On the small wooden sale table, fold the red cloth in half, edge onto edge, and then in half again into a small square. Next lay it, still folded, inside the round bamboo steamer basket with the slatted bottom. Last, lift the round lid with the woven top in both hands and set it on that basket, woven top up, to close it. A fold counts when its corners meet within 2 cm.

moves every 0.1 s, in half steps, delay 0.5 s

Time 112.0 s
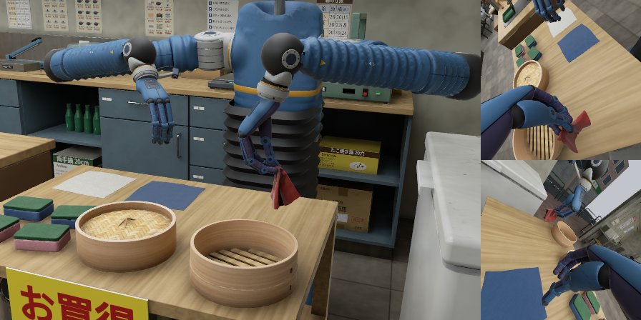C517 R451578552504600492544491411040t515514644i523569642m506568642r490569638e353547663 L521578494541591498591459495000t515464643i523452642m506451642r490457638e632531539

L529512419e455510489
L517526440e458514491
L505544469496500498500
L491554492497500497500
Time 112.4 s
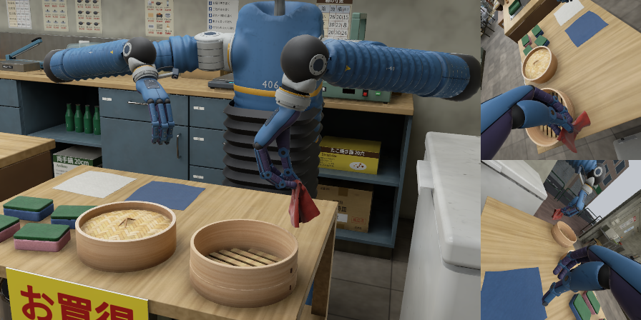C517 R451578552504600492544491411040t515514644i523569642m506568642r490569638e353547663 L529577472540592498591460495000t515464643i523452642m506451642r490457638e628531538

L471550503498502495500
L455536504498502495500
L449532506498500495500
L454532506
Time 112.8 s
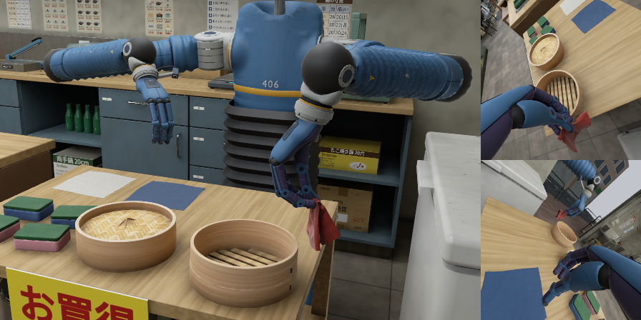C517 R451578552504600492544491411040t515514644i523569642m506568642r490569638e353547663 L534580454539592499592461495000t515464643i523452642m506451642r490457638e621532536

L459532504e450514494
L461534505
L463532504499500502500
L465534505500500504500
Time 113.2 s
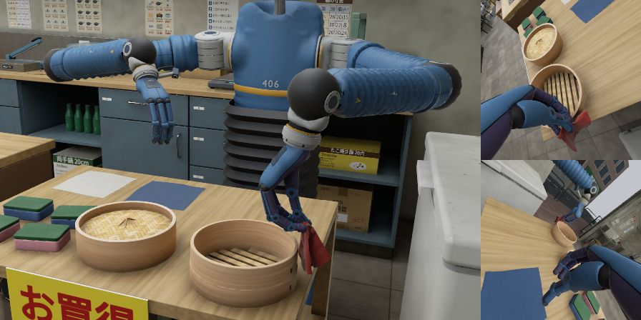C517 R451578552504600492544491411040t515514644i523569642m506568642r490569638e353547664 L529590453542591498591458495000t515464643i523452642m506451642r490457638e615536535

L465528505501500509500
L465524505500500511500
L466518503499500513500
L465516505499500517500
